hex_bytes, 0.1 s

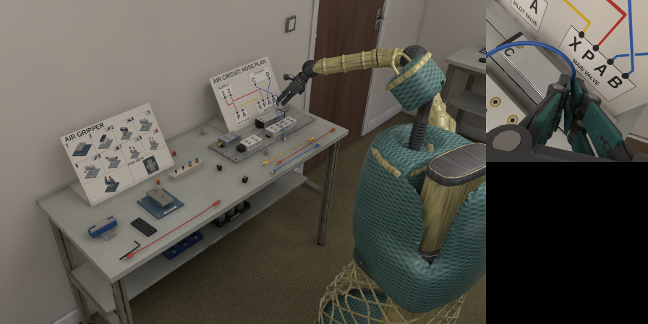R 207 1092 2128, -55 82 15, 26 0 97, 5. Base. Camera 2029, 0 57 82, 100 0 0

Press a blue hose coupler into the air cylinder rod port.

7EF7FE815800800800FFF800800800
